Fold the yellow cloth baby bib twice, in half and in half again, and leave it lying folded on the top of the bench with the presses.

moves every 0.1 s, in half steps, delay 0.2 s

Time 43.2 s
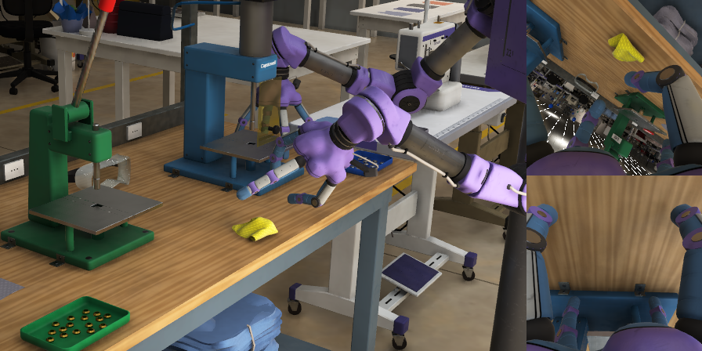C519 R515674834500600500525500403195t500390679i609500679m500609679r391500679 L518650679446570547552572454049t500535679i646500657m500466678r354500657

hold
hold
hold
hold
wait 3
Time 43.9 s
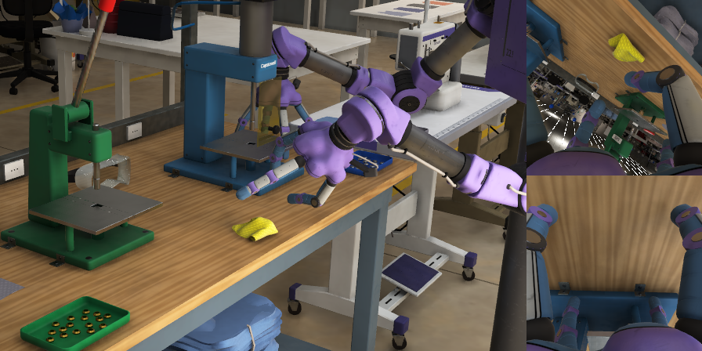C519 R515674834500600500525500403195t500390679i609500679m500609679r391500679 L518650679446570547552572454049t500535679i646500657m500466678r354500657

hold
hold
hold
hold
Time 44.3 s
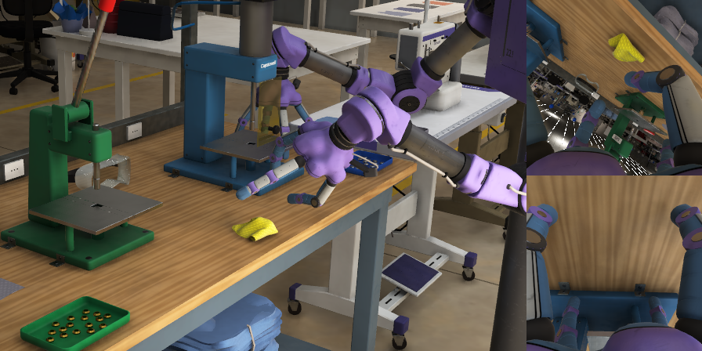C519 R515674834500600500525500403195t500390679i609500679m500609679r391500679 L518650679446570547552572454049t500535679i646500657m500466678r354500657

hold
hold
hold
hold
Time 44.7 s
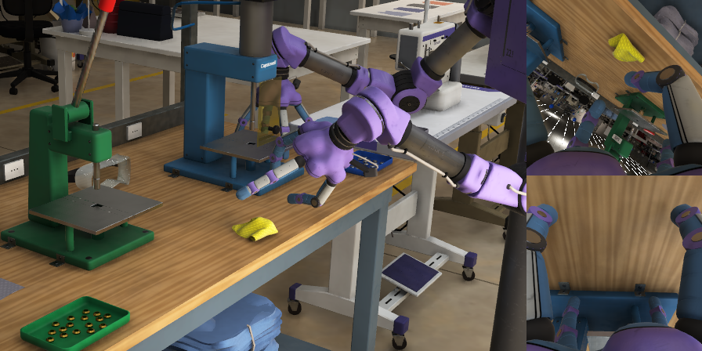C519 R515674834500600500525500403195t500390679i609500679m500609679r391500679 L518650679446570547552572454049t500535679i646500657m500466678r354500657

done
